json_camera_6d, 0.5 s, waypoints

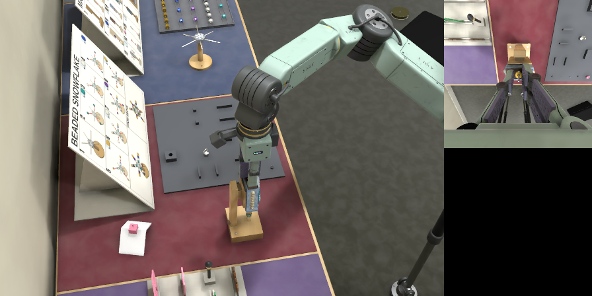R 62 57 1170, 0 66 76, -17 -74 65, 15. Base. Camera 1110, 0 -66 -75
{"arm": {"position": [0.062, 0.057, 1.170], "rotation": [-0.986, 0.127, -0.110, -0.168, -0.744, 0.646], "gripper": 0.015}, "base": [0.000, 0.000, 0.000]}

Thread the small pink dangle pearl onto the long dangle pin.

{"arm": {"position": [0.062, 0.050, 1.164], "rotation": [-0.986, 0.126, -0.110, -0.167, -0.743, 0.648], "gripper": 0.019}, "base": [0.000, 0.000, 0.000]}
